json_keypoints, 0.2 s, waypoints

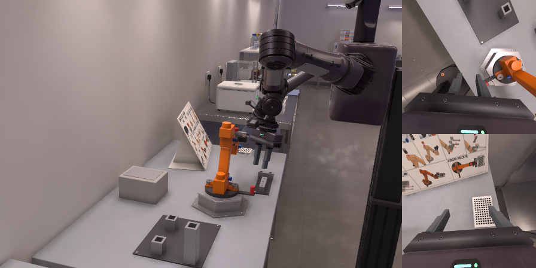R 585 -488 939, 58 3 -82, 6 -100 0, 93. L 338 223 1044, 9 15 -98, 87 -50 0, 32. Base. Camera 98 1473 1525, 34 -90 -29, -93 -36 4
{"right": {"points": [516.2, -491.8, 1036.7, 582.0, -431.6, 938.4, 588.5, -544.6, 938.8]}, "left": {"points": [327.1, 204.0, 1162.0, 360.2, 209.6, 1043.9, 315.2, 235.4, 1043.9]}, "base": [0.0, 0.0, 0.000]}

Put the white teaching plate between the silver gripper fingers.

{"right": {"points": [491.6, -520.5, 1012.4, 556.9, -455.2, 914.1, 564.0, -578.2, 914.3]}, "left": {"points": [327.1, 204.1, 1161.5, 360.0, 209.6, 1043.4, 315.0, 235.4, 1043.4]}}
